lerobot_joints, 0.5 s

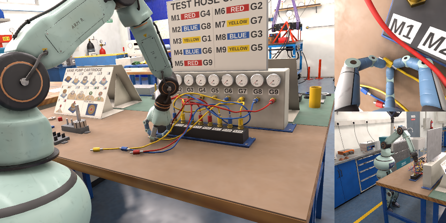R joints 7 44 103 48 35 50, 490 41 806, 7 41 -91, -14 -90 -41, 15, tips 0 -19 130, 14 8 133, -10 5 134. Torso joints 280. Base. Camera -315 -592 1179, 80 55 -25, 55 -83 -9
{"j1.pos": 6.8, "j2.pos": 44.0, "j3.pos": 102.6, "j4.pos": 48.2, "j5.pos": 34.8, "j6.pos": 49.6, "grip.pos": 11, "thumb_x.pos": 0.0, "thumb_y.pos": -19.0, "thumb_z.pos": 130.4, "index_x.pos": 14.5, "index_y.pos": 7.8, "index_z.pos": 132.6, "middle_x.pos": -10.0, "middle_y.pos": 5.2, "middle_z.pos": 133.8, "t1.pos": 280.0, "forward.pos": 0.0, "left.pos": 0.0, "turn_left.pos": 0.0}

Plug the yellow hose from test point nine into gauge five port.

{"j1.pos": 6.8, "j2.pos": 41.8, "j3.pos": 103.2, "j4.pos": 46.2, "j5.pos": 35.6, "j6.pos": 52.1, "grip.pos": 0, "thumb_x.pos": 0.0, "thumb_y.pos": -13.3, "thumb_z.pos": 129.2, "index_x.pos": 2.1, "index_y.pos": 1.0, "index_z.pos": 126.5, "middle_x.pos": -1.1, "middle_y.pos": 0.6, "middle_z.pos": 126.3, "t1.pos": 279.9, "forward.pos": 0.0, "left.pos": 0.0, "turn_left.pos": 0.0}
